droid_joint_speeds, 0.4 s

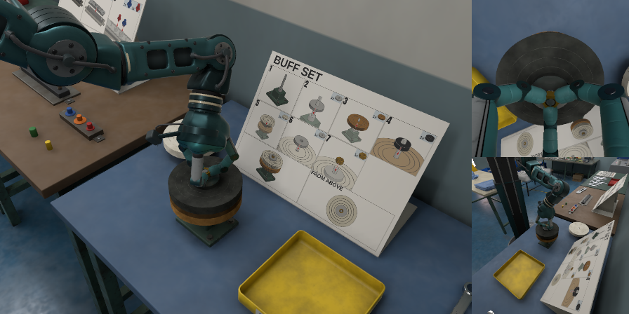R joints -15 44 36 -27 -108 -45, 541 77 142, 1 1 -100, 53 85 1, 12, tips 0 -15 135, 13 7 135, -12 7 135. Torso joints 843. Base. Camera 384 -525 726, 26 71 -65, 94 -33 2

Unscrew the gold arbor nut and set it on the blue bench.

[-0.09, -0.60, 1.11, -0.41, 0.79, -1.99, 1.00, 0.000, 0.000, 0.000, 0.000, 0.000, 0.000, 0.000, 0.000, 0.000, 0.000, 0.000, 0.000, 0.000]
